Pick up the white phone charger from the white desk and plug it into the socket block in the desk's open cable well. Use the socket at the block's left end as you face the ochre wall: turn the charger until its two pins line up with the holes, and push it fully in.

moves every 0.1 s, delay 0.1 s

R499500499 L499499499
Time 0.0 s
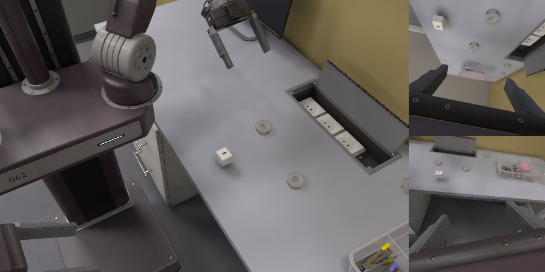C550 R446650314577555533556468424110e383562329 L527655450544559432586495551110e476569457

R499498499 L500497499
R500492499e500492500 L500492499e500492500
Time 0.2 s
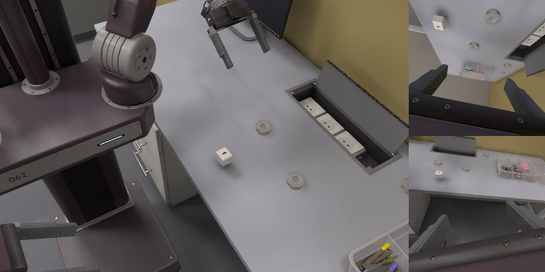C550 R446650314577555533556468424110e382562329 L527654450544559432586495552110e476569457

R500485499e500485499 L499485500e500485501
R499479499e500479500 L499478500e500479500
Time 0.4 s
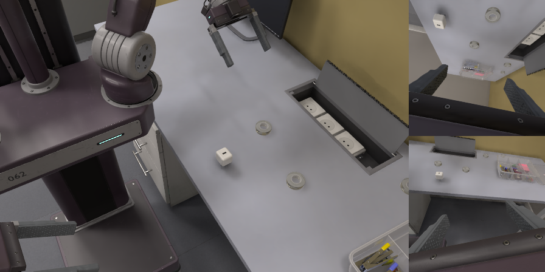C550 R446647314577555533556468424110e383559329 L527651450544559432586495552110e476566457

R499474500e499477503 L499473499e499476498
R499474500e499476503 L499473499e499476498
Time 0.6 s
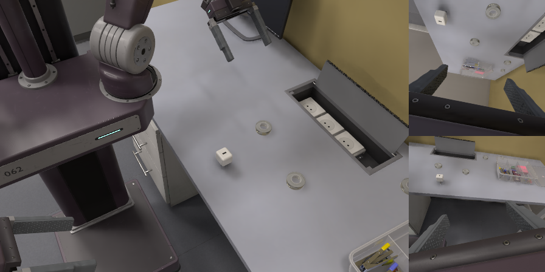C550 R446641314577555533556468424110e382554330 L527646450544559432586495551110e476561456

R499476499e500478501 L499476499e500478499
R500479499e500479500 L500478499e500479500
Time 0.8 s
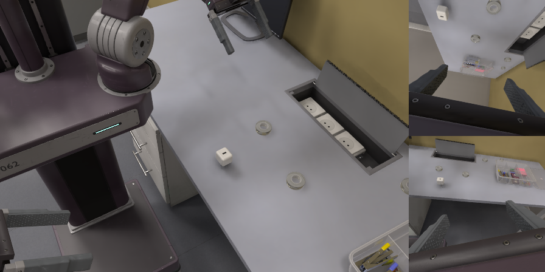C550 R446636314577555533556468424110e382549330 L527640450544559432586495551110e475556456

R500480499e500480499 L500479499e500480500
R499481499e500480499 L500480499e500480501
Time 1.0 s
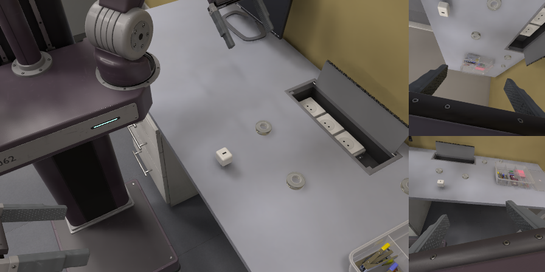C550 R446632314577555533556468424110e382545330 L527636450544559432586495552110e475551456

R499479499e500479500 L499479499e500480501
R499479499e500479500 L499479499e500479500
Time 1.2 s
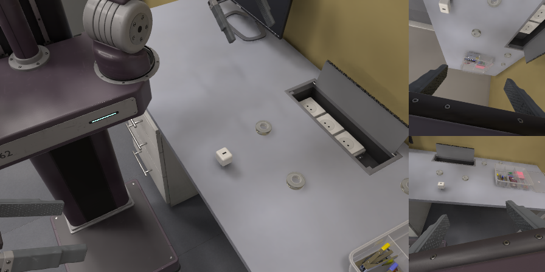C550 R446627314577555533556468424110e382540330 L527632450544559432586495551110e475547456

R499480499e500480499 L499479500e500480500
R500484499e501482497 L500483500e501482502
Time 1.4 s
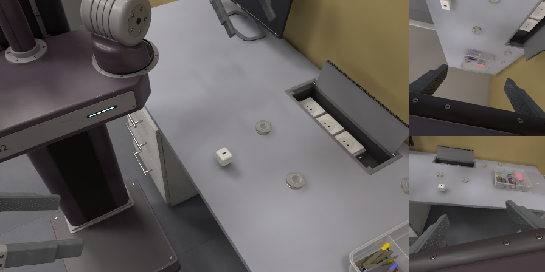C550 R446623314577555533556468424110e382536330 L527627450544559432586495552110e475542456

R500490499e501486496 L500489499e502487503
hold
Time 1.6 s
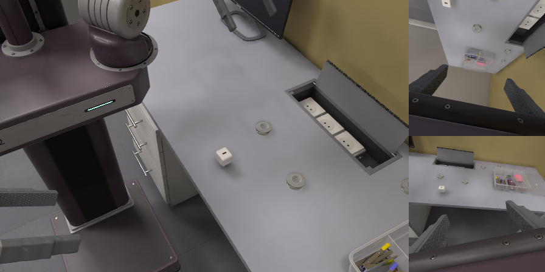C550 R446621314577555533556467424110e383533329 L527625450544559432586495551110e476539457

L499499499
hold
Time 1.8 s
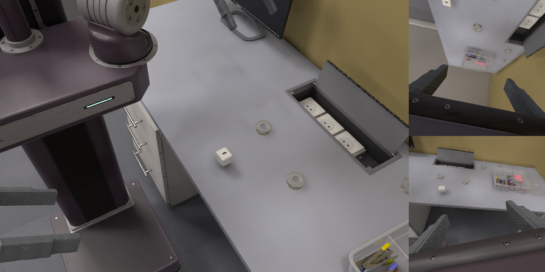C550 R446621314577555533556468424110e383533329 L527625450544559432586495551110e476539457

hold
hold
L496505496503506499500
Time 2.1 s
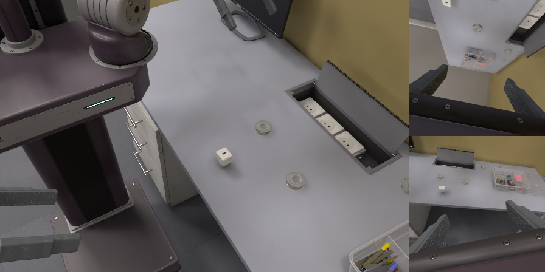C550 R446621314577555533556468424110e383533329 L527625450544559432586495552110e476539457

L492512493506513497495
L489519490509518496500
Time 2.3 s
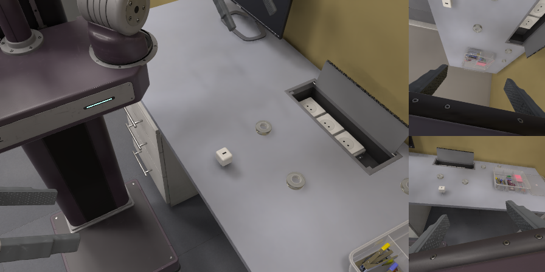C550 R446621314577555533556468424110e383533329 L526627449541560431588493546110e477540457

L487523489511522496491
L485525489512524496500
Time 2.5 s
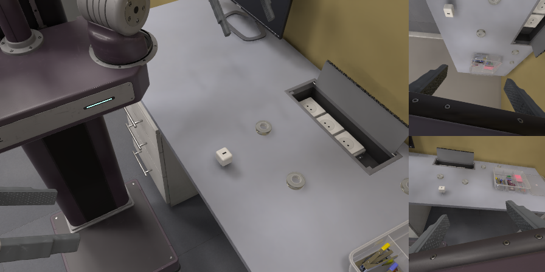C550 R446621314577555533556468424110e383533329 L524631447533564430594487532101e480541457

L485525489512525496497
L485525490512525496500
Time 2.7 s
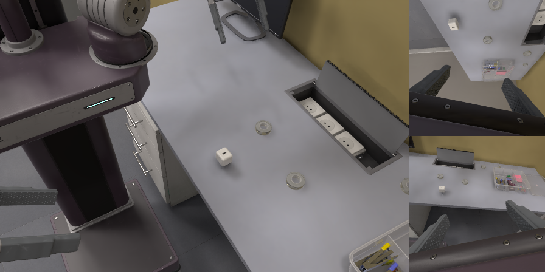C550 R446621314577555533556468424110e383533329 L521637445522569431597482513098e483542457

L485525491512525496496
L486525493511525496500
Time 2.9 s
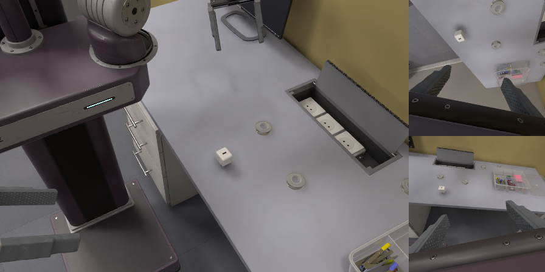C550 R446621314577555533556468424110e383533329 L518642443512574434597478493094e485543455

L486525494511525495497
L487525495512525495500
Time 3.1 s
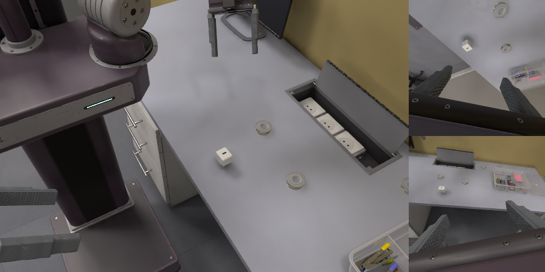C550 R446621314577555533556468424110e383533329 L515648442502579439593476473091e488544454

L488524495512525495496
L489523496511525496500
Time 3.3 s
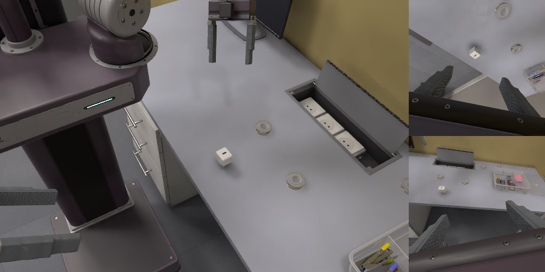C550 R446621314577555533556468424110e383533329 L512654441495584446586476454087e491544451

L489522496511525496497
L490522496511525495500
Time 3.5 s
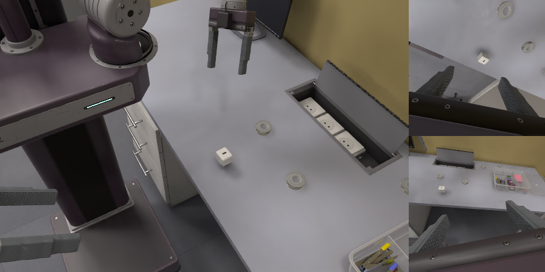C550 R446621314577555533556468424110e383533329 L510659440488588454575478437084e494544449

L491522497511526494496
L492521497510526494500
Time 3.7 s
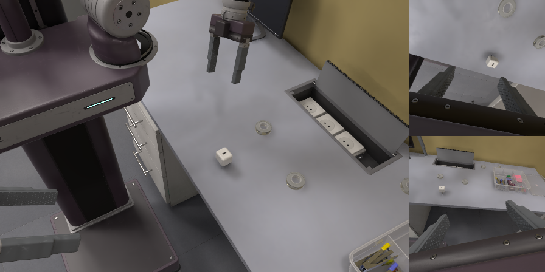C550 R446621314577555533556468424110e383533329 L508664439484592464560480423080e497545446

L493520496510525494497
L495520495509525494500
